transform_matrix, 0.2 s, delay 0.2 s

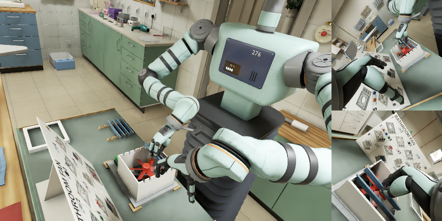R 384 -51 981, 12 -7 -99, 99 1 12, 0, tips 13 33 105, 18 45 106, 4 44 106. L 506 152 1105, 0 0 -100, -9 100 0, 81, tips 13 10 103, 18 -89 104, 3 -90 105. Base. Camera 797 367 1512, -62 -60 -51, -75 65 14
right matrix: -0.003 0.992 0.125 0.384 0.998 0.012 -0.068 -0.051 -0.069 0.124 -0.990 0.981; gripper: 0.000; thumb: 0.013 0.033 0.105; index: 0.018 0.045 0.106; middle: 0.004 0.044 0.106
left matrix: -0.996 -0.089 -0.005 0.506 -0.089 0.996 -0.005 0.152 0.005 -0.004 -1.000 1.105; gripper: 0.081; thumb: 0.013 0.010 0.103; index: 0.018 -0.089 0.104; middle: 0.003 -0.090 0.105
base: 0.000 0.000 0.000

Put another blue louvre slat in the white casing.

right matrix: -0.012 0.993 0.119 0.383 0.998 0.019 -0.057 -0.051 -0.059 0.118 -0.991 0.978; thumb: 0.014 0.045 0.100; index: 0.017 0.038 0.103; middle: 0.004 0.038 0.104
left matrix: -0.996 -0.089 -0.005 0.506 -0.089 0.996 -0.004 0.152 0.005 -0.003 -1.000 1.105
